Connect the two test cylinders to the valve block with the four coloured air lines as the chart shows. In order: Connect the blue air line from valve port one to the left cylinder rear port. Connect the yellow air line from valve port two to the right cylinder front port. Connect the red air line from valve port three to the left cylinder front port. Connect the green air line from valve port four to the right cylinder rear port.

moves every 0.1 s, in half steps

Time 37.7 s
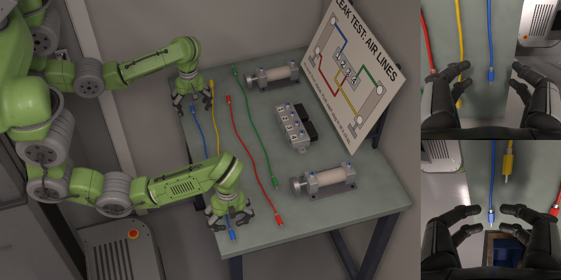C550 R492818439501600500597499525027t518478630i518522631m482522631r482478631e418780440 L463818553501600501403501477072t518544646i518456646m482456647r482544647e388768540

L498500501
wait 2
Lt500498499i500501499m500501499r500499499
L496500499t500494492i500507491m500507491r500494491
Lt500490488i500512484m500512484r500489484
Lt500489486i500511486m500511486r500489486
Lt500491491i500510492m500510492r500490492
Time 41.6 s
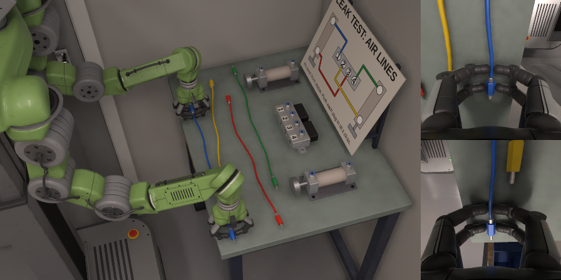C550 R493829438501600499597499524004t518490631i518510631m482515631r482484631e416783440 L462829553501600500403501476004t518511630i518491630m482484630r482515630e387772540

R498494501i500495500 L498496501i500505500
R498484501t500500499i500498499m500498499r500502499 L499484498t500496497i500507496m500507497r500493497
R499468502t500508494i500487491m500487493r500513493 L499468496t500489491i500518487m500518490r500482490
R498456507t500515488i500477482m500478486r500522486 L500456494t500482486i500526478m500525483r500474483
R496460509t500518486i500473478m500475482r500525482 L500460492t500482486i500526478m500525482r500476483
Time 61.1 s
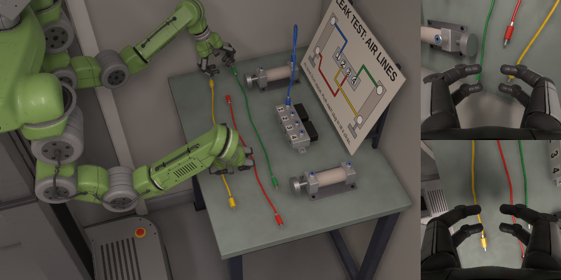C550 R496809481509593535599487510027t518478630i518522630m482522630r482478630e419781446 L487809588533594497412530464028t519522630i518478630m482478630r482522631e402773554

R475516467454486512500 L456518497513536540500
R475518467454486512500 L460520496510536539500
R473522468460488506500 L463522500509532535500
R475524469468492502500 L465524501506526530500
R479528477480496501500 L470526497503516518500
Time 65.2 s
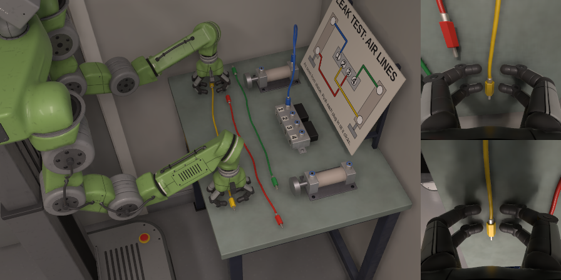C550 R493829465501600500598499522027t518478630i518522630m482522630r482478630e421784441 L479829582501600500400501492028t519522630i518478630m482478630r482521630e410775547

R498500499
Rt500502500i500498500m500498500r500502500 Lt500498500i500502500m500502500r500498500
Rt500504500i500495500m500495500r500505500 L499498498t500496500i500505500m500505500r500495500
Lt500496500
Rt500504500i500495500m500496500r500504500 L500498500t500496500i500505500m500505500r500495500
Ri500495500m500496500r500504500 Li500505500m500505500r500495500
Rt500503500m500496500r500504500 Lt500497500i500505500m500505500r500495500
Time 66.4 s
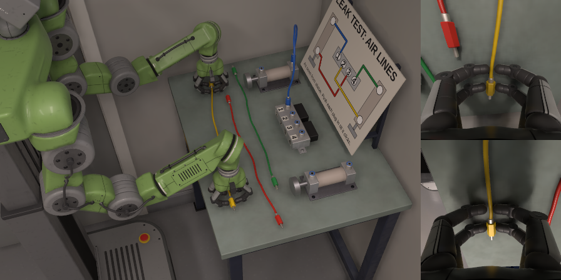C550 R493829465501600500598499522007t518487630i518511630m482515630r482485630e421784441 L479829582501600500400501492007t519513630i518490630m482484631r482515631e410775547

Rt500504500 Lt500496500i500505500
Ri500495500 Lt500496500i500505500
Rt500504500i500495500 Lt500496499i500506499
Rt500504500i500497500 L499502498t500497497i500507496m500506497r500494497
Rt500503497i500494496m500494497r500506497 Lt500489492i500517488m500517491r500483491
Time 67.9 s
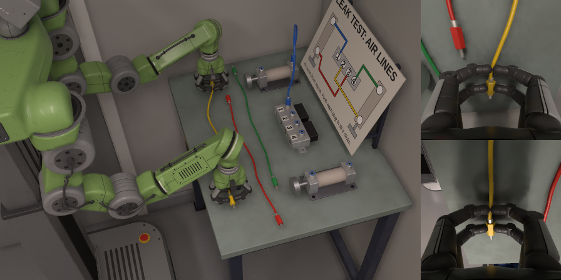C550 R494825466501600501598499521000t519492630i518507630m482511629r482487629e422783441 L481824581502600500400502491000t518509630i518494630m482488629r482512629e412772547

R514464498523510502500 L556446471488490478500
R517472495530514503500 L547462475481482466500
R519476495533516500500 L536474478477476459500
R520476497532516498500 L530478482476474457500
R522478496532516498500 L530480482479474458500
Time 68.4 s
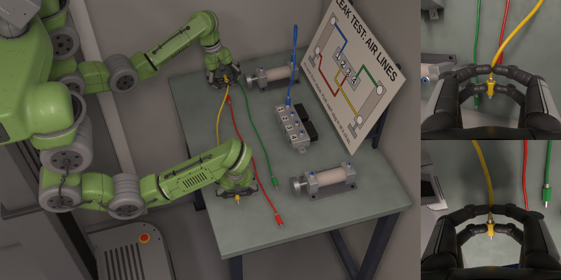C550 R498819466501597523599496510000t519492630i518507630m482511629r482487629e424780438 L493815575527596489406524477000t518509631i518494630m482488629r482512629e409772547

R526478495534518495500 L532482479480474458500
R528478495533518493500 L534484479482474455500
R528476495533516493500e502514485 L533484477481476453500e469522485
R528476495531516492500 L535482476481476453500
R528476497530516490500 L537482474481476453500
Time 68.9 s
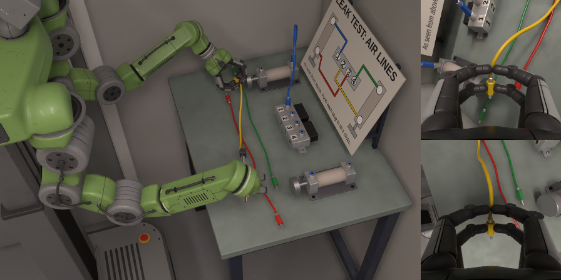C550 R506812466510586550599492493000t519492630i518507630m482511629r482487629e425782435 L504810569563576484428549451000t518509631i518494630m482488629r482512629e398780542

R531474498532518487500 L537482469483476453500
R531474500532518487500t500517487 L539482469483476453500r500475483
R533476501530518488500 L541482468481476453500
R536476503529516486500 L541480466479476454500
R537476500531516486500 L542480464479476454500m500525483
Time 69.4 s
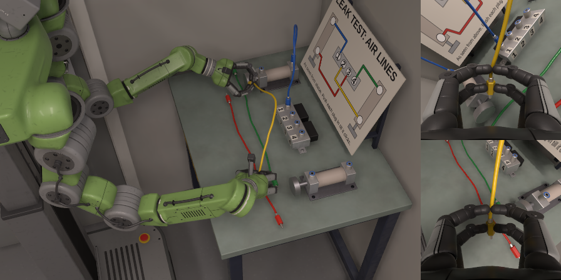C550 R516805466529566570595486473000t519492630i518507630m482511629r482487629e424785432 L517803560592538492468562428000t518509631i518494630m482488629r482512629e389787535

R540476502531518486500 L542482462479476454500
R540478502529518484500 L540484463478474456500
R540478502529518484500m500476483 L537484461475472461500t500482486
R538478502527516487500 L535486460474474465500m500525482r500475482
R537480500526516487500 L532484458475476469500
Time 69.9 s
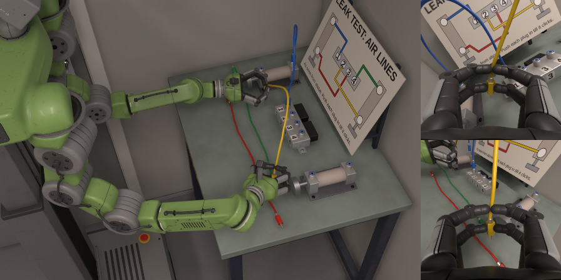C550 R528798467547541578588485456000t519492630i518508631m482511629r482487629e423787431 L528798551599504511507549413000t518509631i518494630m482488630r482512630e390789533

R538480502526516487500r500526482 L530484459474474472500
R541482506526518487500e500504500 L529484461472470472500e559462482
R544484509528518488500 L530490463469466477500
R546486509530520488500 L531496467466462482500
R548488508530522490500t500517487 L529496470465460486500
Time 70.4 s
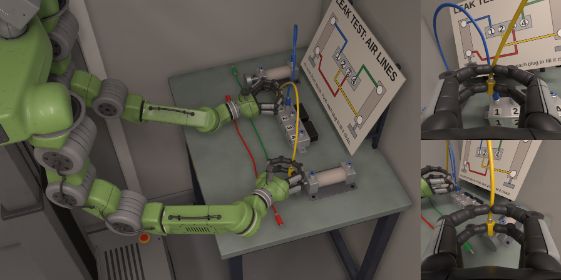C550 R540793468562516577579489439000t519492630i518508631m482511629r482487630e424789432 L537795542592489539540521411000t518509631i518494630m482488630r482512630e406779527

R548490510529522492500 L525496471467458492500
R549494514526518495500 L526498474470460497500
R546502517518512497500i500472478 L529504478474464503500
R538508517508506500500 L530510488483474505500
R525510518 L527516499i500527478
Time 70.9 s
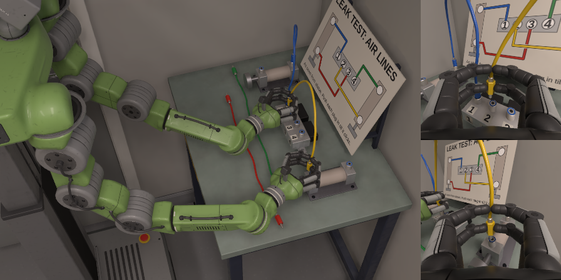C550 R553793471572500570570499428000t519492630i518508631m482511629r482487630e430790433 L544797537574499567567500426000t518509630i518494631m482488630r482512630e428770516

R512506513 L516516506497496503500
R500502508500500500500e507496502 L505506505e512508499
hold
hold
hold
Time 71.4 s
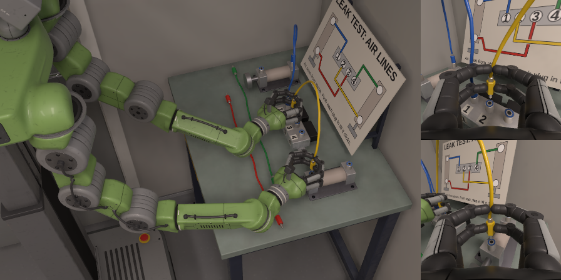C550 R555794472572500570570499428000t519492630i518507631m482511629r482487630e432789433 L547799537573501569569500427000t518509630i518494631m482488630r482512630e431770515

hold
L499498502
R499498504 L497498505
L497498505
hold
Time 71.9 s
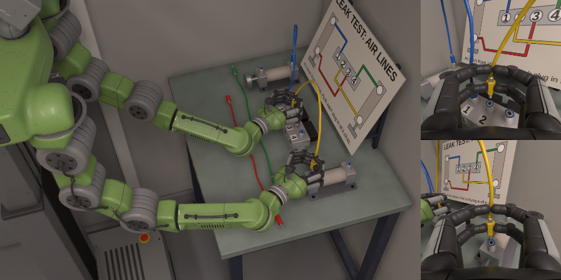C550 R555794473572500570570499428000t519492630i518507631m482511629r482487630e432789434 L547799538573501569569500427000t518509630i518494631m482488630r482512630e431770515

hold
hold
R498504499 L496506499
R496508499 L494514500
R496514499 L494518500
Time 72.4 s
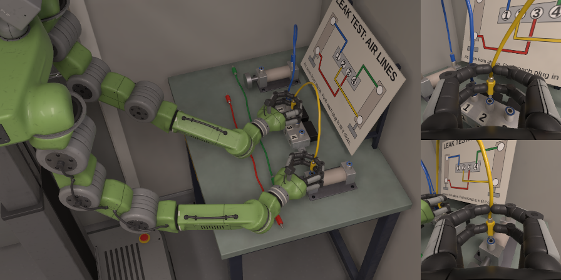C550 R555795472572500570570499428000t519492630i518507631m482511629r482487630e432789433 L547801537573501569569500427000t518509631i518494631m482488630r482512630e432771515

R496516501 L496518501
R496518501 L496518501
R496520501 L497518503
R496522501 L497522503
R496524501 L497526503
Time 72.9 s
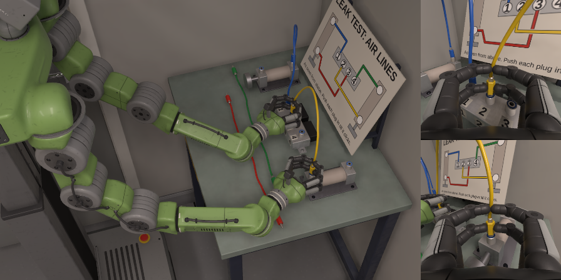C550 R555799472572499570570499428000t519492630i518507631m482511629r482487630e432790433 L547805537573500569569499427000t518509631i518494631m482488630r482512630e434771514

R496524501 L497526503
R496530501 L497530505501500502500
R496534501 L497532505
R496534501 L497530503
R496530501e496502499 Le500512500
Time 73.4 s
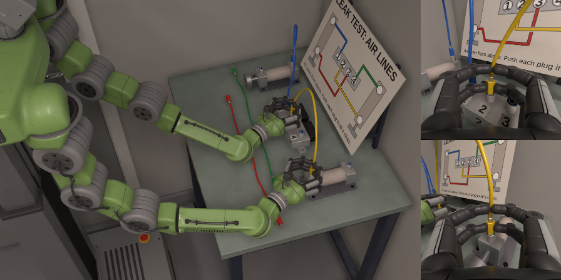C550 R554801472572498570570498428000t519492630i518507631m482511630r482487630e434790433 L546807537573499568568499427000t518509631i518494631m482488630r482512630e436771514

R497528503
R497522503 L497524503
R499514502 L497516503
R499508502t500518486r500526480 L497510503
R496504501 L497506503
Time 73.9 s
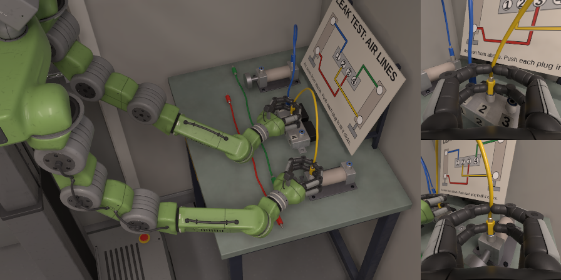C550 R555801472572500570570499428000t519492630i518507631m482511630r482487630e433790433 L547807537573500568568500427000t518509631i518494631m482488630r482512630e434772514

R496502501 L495504503
hold
hold
R496498501 L496498501
R494494502 L494494502
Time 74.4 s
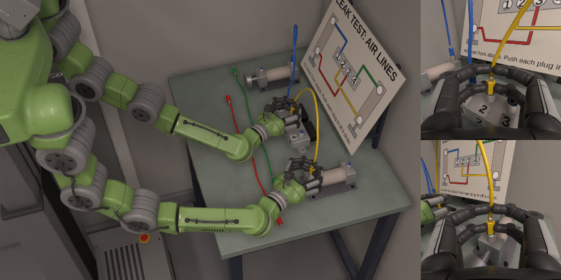C550 R555801472572500570570499428000t519492630i518507631m482511630r482487630e433790433 L546807537573501568568500427000t518509631i518494631m482488630r482512630e433773514

L494492502
hold
hold
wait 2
R496496501t500515488i500475480m500478484r500524483 L496496501t501484488i500524480m500523484r500477484
Rt500504495i500489491m500490493r500512492 L496500501t501495494i500510490m500511492r500489492
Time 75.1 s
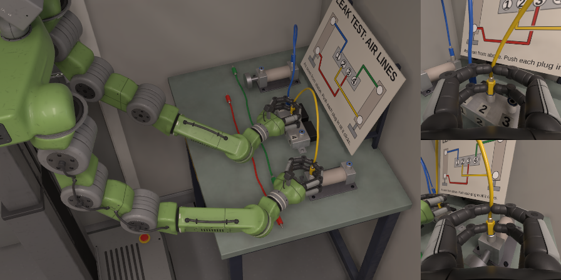C550 R555801472572500570570499428000t519492630i518507631m482511630r482487630e432790433 L546807537573500568568500427000t518509631i518494631m482488630r482512630e432773515

R494498502t500491500i500507498m500505499r500497499 Lt501508499i500491498m500496499r500503499
R494498500t500486501i500514499m500510500r500491500 L494500500t501513500i500484500m500491501r500509501
R490496494t500486501i500516500m500511501r500489500 L486498493t500514502i500483501m500489502r500510502
R486496487t500492501 L476496488500502500500t500508501i500488501r500509502
R478494479t500498500i500504501m500503501r500497501 L465492486504514499500t500502500i500496500m500496500r500504500
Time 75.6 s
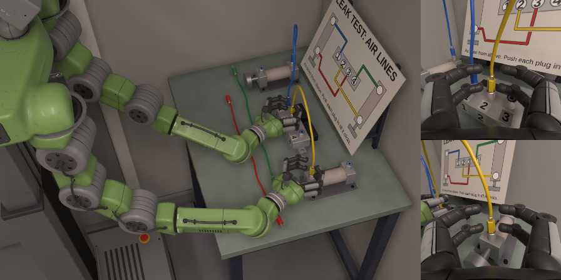C550 R553800471572500570570499428025t519478631i518520630m482520630r482479630e431790433 L545806536573500568568500427026t519522631i518480631m482480630r482520631e430774514

R471490475498500499500e476512496 L459486492508528500500r500501500e406548535
R466488474487496497500 L457484509513540503500m500501500r500499500
R467492476474488496500 L461488525516548506500
R474498478467484499500 L465494540520550511500
R481504482466484503500 L466500550523548515500
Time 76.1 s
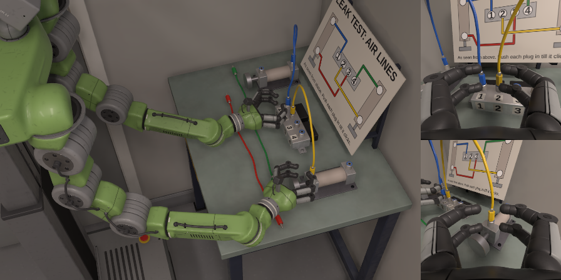C550 R546799464567510573574488434028t519478631i518522631m482522630r482478631e427791431 L535803538592499539539512409028t519522630i518478630m482478631r482522631e404783526

R484504486466484505500 L464500561522544521500
R483504484467484507500 L462502566523542525500
R481504484467484509500 L463498570522538529500
R481504484467484509500 L463500572523536533500
R482506486470482510500e515486496 L466498567522532538500e506434523
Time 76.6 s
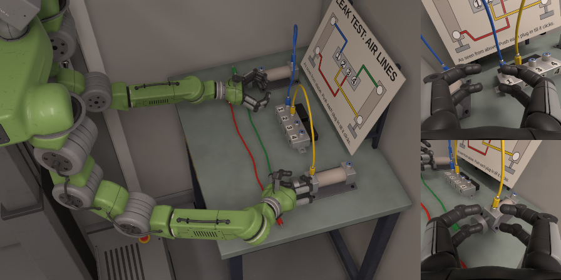C550 R542801461557533575582476449027t519478631i518522631m482522630r482478631e431787429 L527804552599515508503533406028t519522630i518478630m482478631r482522631e392775534

R482508486470482510500 L467502563519530540500e514454523
R484510486468482513500e517484495 L470504560518528545500e526466526
R482510488468482513500 L471508555518526545500e535480530
R483510490468482513500 L473506548517526547500e544484534
R485508490468482513500 L476502542517526547500e553484538
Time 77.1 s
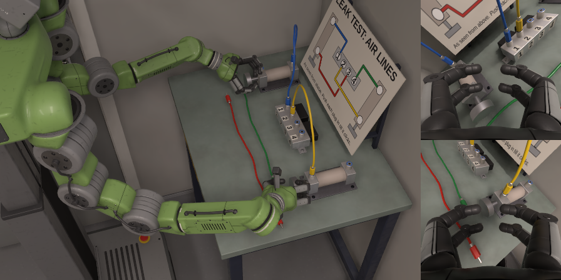C550 R536805457539561569592473472027t519478631i518522631m482522630r482478631e437783428 L518806568584553488461542418028t519522630i518478630m482478631r482522631e398767541

R485510490468484513500 L478502535516528545500e560480538
R485508491468484513500 L480502528518528545500
R485508491470482510500 L483500523518528545500
R487510491470482510500 L484500519518528545500
R488510493468484511500 L483500513520530542500
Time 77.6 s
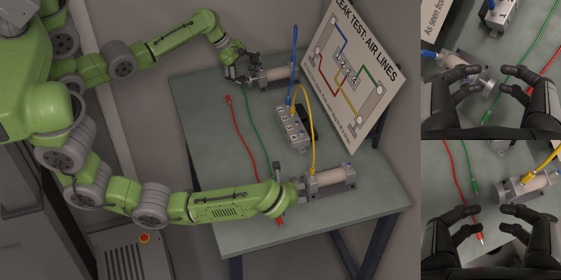C550 R533809454523581554597477494027t519478631i518522631m482522630r482478631e444778430 L512808576552583481428531438028t519522630i518478630m482478631r482522631e413759550

R488508493468484511500 L482502511521530542500e565462520
R488510495468482511500 L483502507521530540500e566470514
R488510495468482511500 L484500502523530539500e562478506
R488510495467484509500e518488512 L483500498526532537500e555486498
R488510493467484509500 L478502494528530534500e544488486
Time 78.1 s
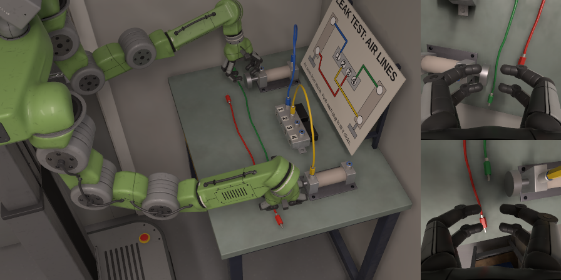C550 R530812452510594533598486512027t519478631i518522631m482522630r482478631e449773434 L508809578519598489408513463028t519522630i518478630m482478631r482522631e427752552

R488510495467484507500 L460508473521524525500e509500473
R488510495469486506500 L444516453515518517500e474518463
R486512495470488506500 L441524443
R488510495474490503500 L452528444503504503500
R491514496484492500500 L470534456
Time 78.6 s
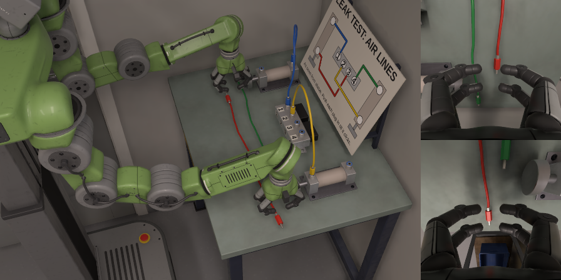C550 R527816450501600504596498528027t519478631i518522631m482522630r482478631e451772440 L496813567502600502402502480028t519522630i518478630m482478631r482522631e421756544

R491520496492496500500 L485534473
L494522487498498501500
R498504499498500501500
hold
hold
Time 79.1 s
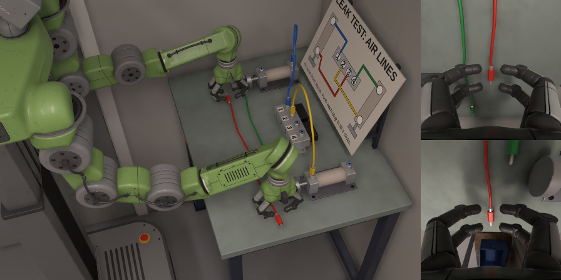C550 R526819449501600500595499530027t519478631i518522631m482522630r482478631e450773440 L494818564501600501402501480028t519522630i518478630m482478631r482522631e419758542

hold
hold
L498498499
hold
L496498499
R496498499
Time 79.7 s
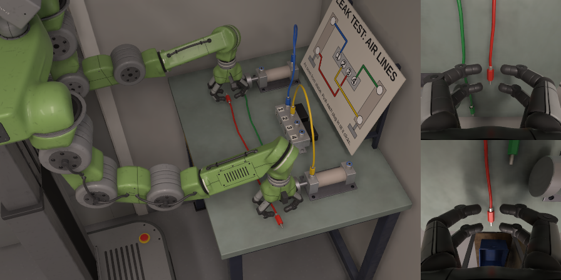C550 R526819449501600500595499530027t519478631i518522631m482522630r482478631e450773440 L494818563501600501402501480028t519522630i518478630m482478631r482522631e419758542

hold
hold
R499522498 L499522496
R499544498 L498542494498502501500
R499548498 L498548494
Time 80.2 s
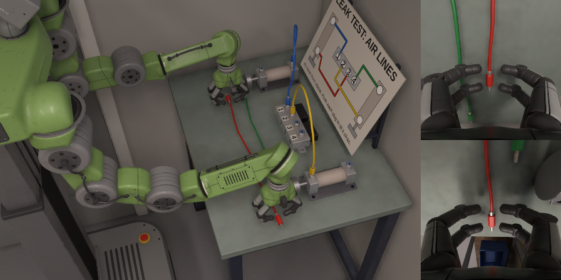C550 R526823449501600500595499530027t519478631i518522631m482522630r482478631e450775440 L494823563501600500402501480028t519522630i518478630m482478631r482522631e419760542

R499534498 L499538498
R498524499 L498526499
R496514501 L496514499
R498504501 L496506499
hold
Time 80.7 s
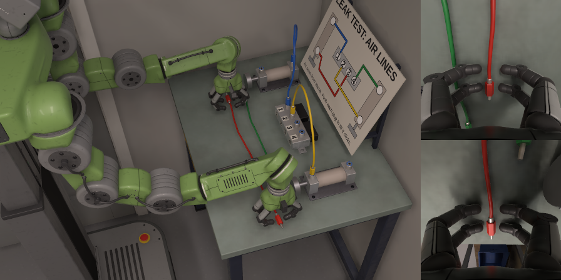C550 R526829449501600500595499530027t519478631i518522631m482522630r482478631e449778440 L494829562501600500402501480028t519522630i518478630m482479630r482521630e419763542

R498502501 L498502501
hold
Rt500505500i500497500m500497500r500503500 Lt500498500i500503500m500502500r500498500
Rt500507500i500495500m500495500r500505500 Lt500495500i500505500m500505500r500495500
hold
R496502499i500495500m500495500r500505500 Lt500496500i500505500m500505500r500495500
Ri500495500m500495500r500505500 L498502499t500497500i500505500m500504500r500496500
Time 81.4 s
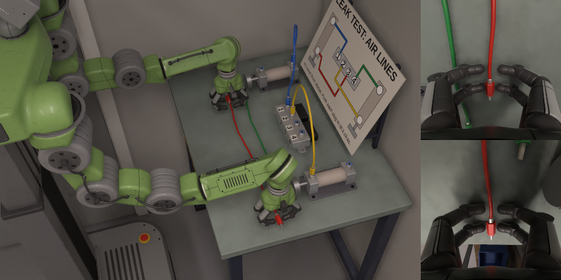C550 R526829449501600500595499530016t519485630i518517630m482517630r482483630e449778440 L494829562501600500402501480019t519517630i518483630m482483630r482517630e419763542

Rt500501500i500495500m500495500r500505500 Lm500504500r500496500
Rt500502500i500495500m500495500r500505500 Lt500497501i500504501m500504501r500496501
Rt500503500i500495500m500501500r500499500 Lt500497501i500504501m500499501r500501501
Rt500503500i500495500 Lt500496500i500505500m500499500
Rt500504500i500495500 Lt500496500i500505500
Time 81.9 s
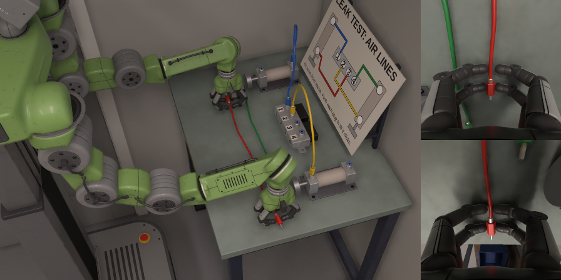C550 R526829449501600500595499530007t519488630i518511630m482515631r482485631e449778440 L494829562501600500402501480009t519513631i518488631m482485631r482515631e419763542

Ri500495500 Lt500496500i500505500r500501500
Rt500504500i500495500 Lt500496500i500505500
R496502501i500495500 Lt500496500i500505500
R495492503t500500499i500499499 L497492497i500506499
R496480507502500499500t500506495i500488493m500489495r500511495 L498480494499498498500t500497497i500506496m500506497r500494497
